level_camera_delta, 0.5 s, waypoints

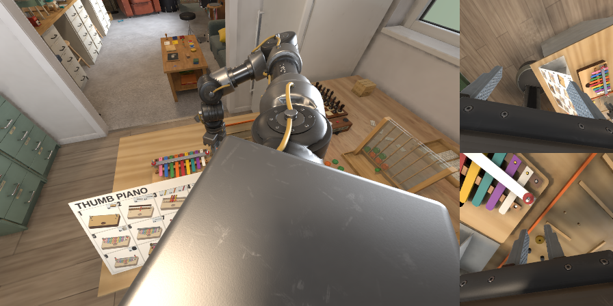R -60 600 494, 0 100 0, 40 0 92, 27. L -569 222 59, 0 100 0, 41 0 91, 110. Head -66 52. Camera 1501, 0 79 62, 100 0 0

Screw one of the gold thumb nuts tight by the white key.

R532513487499443500500 L500500500 E501500
